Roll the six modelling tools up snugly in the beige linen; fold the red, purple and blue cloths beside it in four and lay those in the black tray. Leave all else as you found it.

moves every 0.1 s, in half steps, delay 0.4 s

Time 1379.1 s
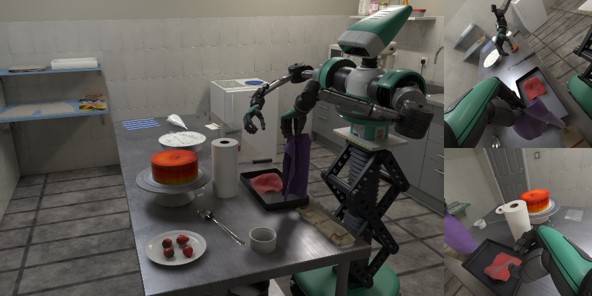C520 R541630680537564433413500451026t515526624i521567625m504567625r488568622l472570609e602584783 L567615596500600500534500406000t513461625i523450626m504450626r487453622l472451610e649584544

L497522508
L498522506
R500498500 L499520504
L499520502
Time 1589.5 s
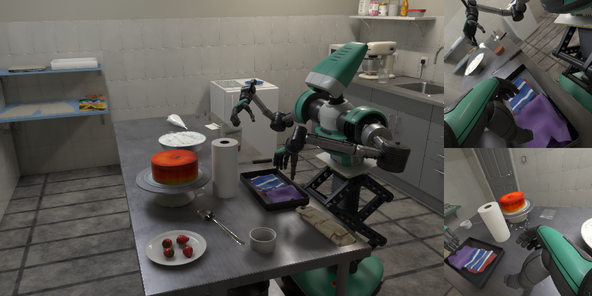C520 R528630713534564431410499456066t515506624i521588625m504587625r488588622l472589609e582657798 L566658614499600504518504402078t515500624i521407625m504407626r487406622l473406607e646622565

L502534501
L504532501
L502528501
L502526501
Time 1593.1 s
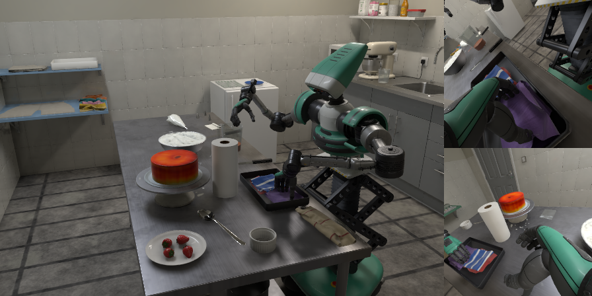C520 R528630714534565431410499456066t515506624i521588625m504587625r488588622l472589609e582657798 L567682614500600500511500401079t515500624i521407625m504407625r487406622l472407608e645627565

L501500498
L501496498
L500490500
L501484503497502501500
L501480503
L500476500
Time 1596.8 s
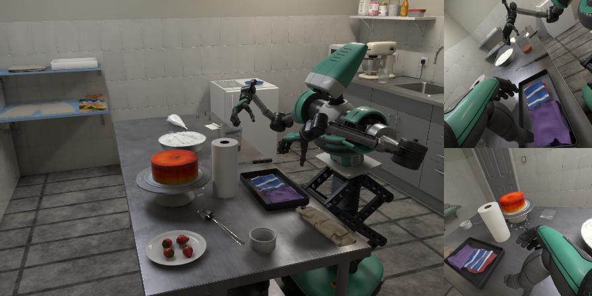C520 R528630713534564431410499456066t515506624i521588625m504587625r488588622l472589609e582657798 L569636605489598517551520416095t515508624i521398625m504399626r487399622l473402605e662620566

L508476471498468499500
L508478471498468499500
L507478473499468497500
L505478472499468497500
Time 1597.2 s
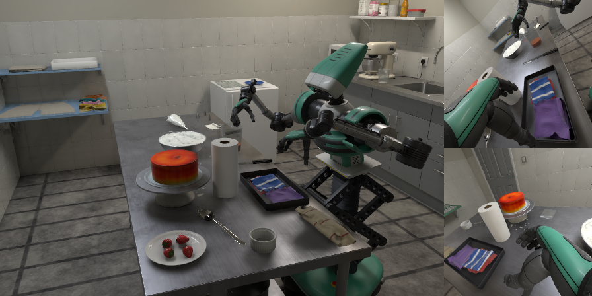C520 R528630713534564431410499456066t515506624i521588625m504587625r488588622l472589609e582657798 L569633601488598514566518427096t515510624i521396625m504396626r487395622l472397603e667619567

L505478474499470497500
L505476474499470497500
L507478475498470499500
L506480477498472499500
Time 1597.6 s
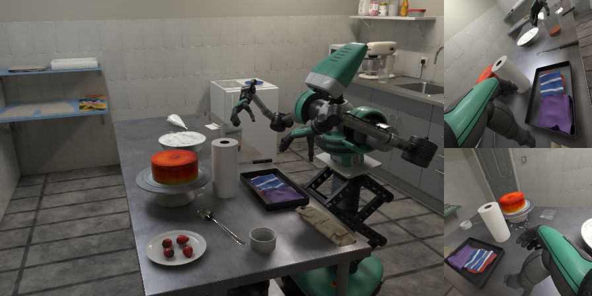C520 R528630713534564431410499456066t515506624i521588625m504587625r488588622l472589609e582657798 L571628595486599510581517444096t515510624i521396625m504396626r487395622l472397603e672619568

L505484480498478499500
L503488486499484497500
L503492491499490497500
hold
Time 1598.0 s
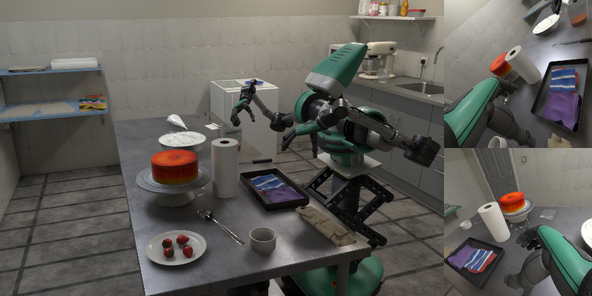C520 R528630713534564431410499456066t515506624i521588625m504587625r488588622l472589609e582657798 L572624589486599506592515463096t515510624i521396625m504396626r487395622l472397603e674618569

hold
hold
E508500
E532502
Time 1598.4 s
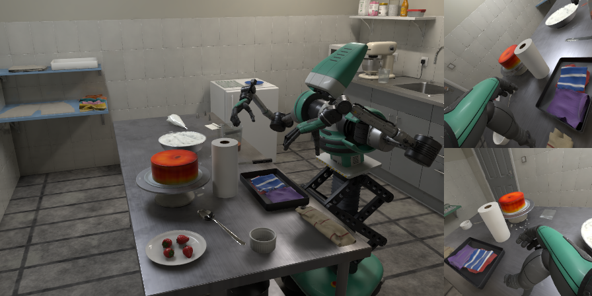C520 R528630713534564431410499456066t515506624i521588625m504587625r488588622l472589609e582657798 L572622586487599504595514473096t515510624i521396625m504396626r487395622l472397603e674618569

E565505
E595508
E610510
E604509
E577507
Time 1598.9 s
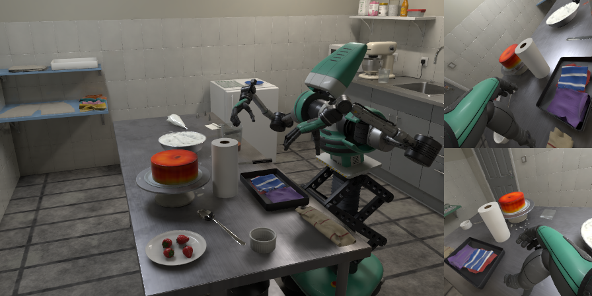C520 R528630713534565431410499456066t515506624i521588625m504587625r488588622l472589609e582657798 L573622586487599503595514473096t515510624i521396625m504396626r487395622l472397603e674618569

hold
hold
hold
hold
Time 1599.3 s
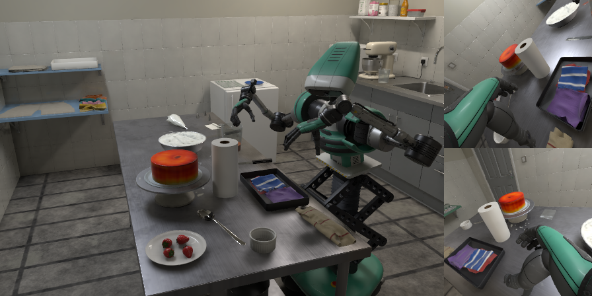C520 R528630713534565431410499456066t515506624i521588625m504587625r488588622l472589609e582657798 L573622586487599503595514473096t515510624i521396625m504396626r487395622l472397603e674618569

hold
hold
hold
hold
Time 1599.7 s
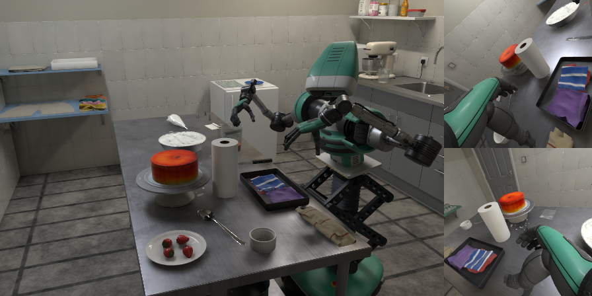C520 R528630713534565431410499456066t515506624i521588625m504587625r488588622l472589609e582657798 L573622586487599503595514473096t515510624i521396625m504396626r487395622l472397603e674618569

hold
hold
hold
hold
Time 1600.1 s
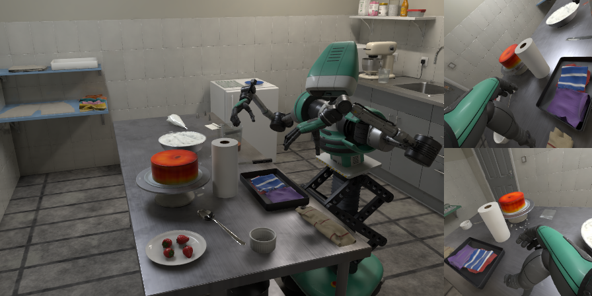C520 R528630713534565431410499456066t515506624i521588625m504587625r488588622l472589609e582657798 L573622586487599503595514473096t515510624i521396625m504396626r487395622l472397603e674618569

hold
hold
hold
hold
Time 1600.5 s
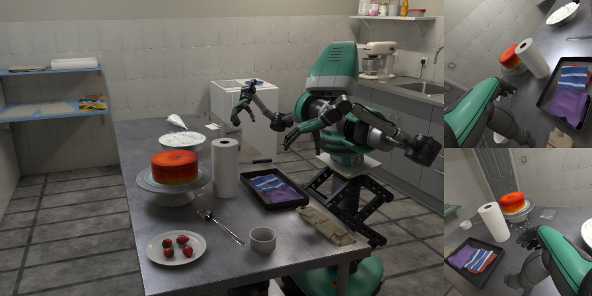C520 R528630713534564431410499456066t515506624i521588625m504587625r488588622l472589609e582657798 L573622586487599503595514473096t515510624i521396625m504396626r487395622l472397603e674618569

done
